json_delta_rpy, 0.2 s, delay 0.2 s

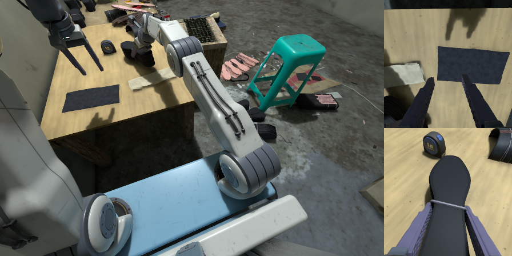R 1032 -9 479, 62 35 -70, 48 -87 -1, 55. L 788 166 577, 12 1 -99, -8 100 0, 50. Camera 226 -24 899, 50 -19 -84, -34 -94 0

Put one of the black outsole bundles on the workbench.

{"right": {"position": {"x": 0.1, "y": 0.4, "z": -2.3}, "rotation": {"roll": 0.2, "pitch": -0.2, "yaw": 0.0}, "grip": 0.57}}
